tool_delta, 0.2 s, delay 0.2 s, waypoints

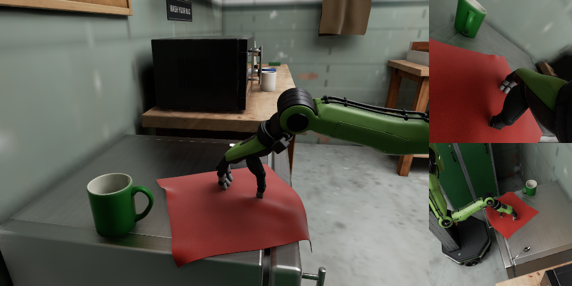R 57 340 566, 3 100 7, -88 0 48, 70, tips 15 4 124, 21 89 125, 4 89 125, -13 90 122. Camera 354, -1 37 93, 100 2 0

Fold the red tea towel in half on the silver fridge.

R491501506500501506499t499501501i500501500m500499500r500500500
